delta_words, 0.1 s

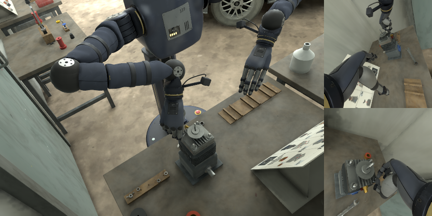R -47 687 490, 0 100 1, -18 1 -98, 0, tips 18 36 107, 20 52 107, 7 48 66, -10 43 56, -23 42 51. L 215 646 667, -14 98 -13, 49 18 85, 96, tips 15 14 122, 21 -109 123, 4 -109 124, -13 -109 121, -28 -107 100. Base. Camera 894, -12 74 66, 99 16 0

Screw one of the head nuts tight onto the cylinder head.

R right 0 tipaway 0t500502499i500498499m500500499r499501500l500500501 L right 0t500500500i500500500r500500500l500500499 B500500500
